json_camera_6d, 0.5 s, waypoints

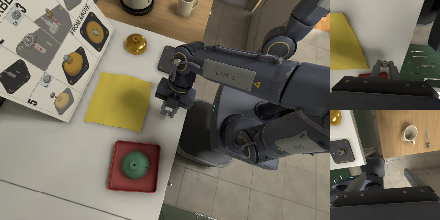R 204 -450 584, -11 29 95, 34 -89 31, 110. L 9 8 576, -23 60 77, 93 37 0, 24. Base. Camera 598, 11 -29 -95
{"right": {"position": [0.204, -0.450, 0.584], "rotation": [-0.935, -0.355, 0.003, 0.338, -0.888, 0.312], "gripper": 0.110}, "left": {"position": [0.009, 0.008, 0.576], "rotation": [0.282, -0.712, 0.643, 0.931, 0.366, -0.004], "gripper": 0.024}, "base": [0.000, 0.000, 0.000]}

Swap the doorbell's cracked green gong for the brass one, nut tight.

{"right": {"position": [0.204, -0.450, 0.584], "rotation": [-0.935, -0.355, 0.002, 0.338, -0.888, 0.312], "gripper": 0.110}, "left": {"position": [0.011, -0.051, 0.594], "rotation": [0.472, -0.462, 0.751, 0.774, 0.626, -0.101], "gripper": 0.000}, "base": [0.000, 0.000, 0.000]}
